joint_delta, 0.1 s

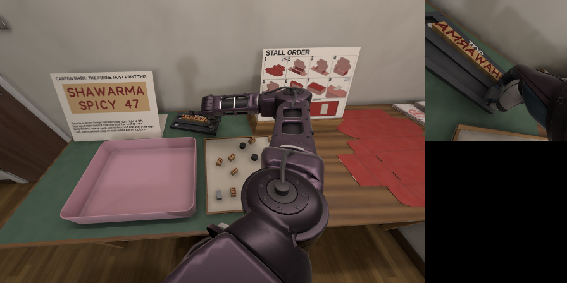R joints 74 79 -90 101 48 -75 95, 449 -460 36, -2 4 -100, 47 -88 -5, 14, tips 13 21 104, 13 56 105, 6 38 53, -9 36 47, -18 35 42. Torso joints 604. Base. Head -49 49. Camera 101 -62 522, 43 -50 -75, -76 -65 0

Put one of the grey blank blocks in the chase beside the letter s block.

R490506494527461492532486t502517495i503485495m500500500r500500500l500500500 B500500500 E501500
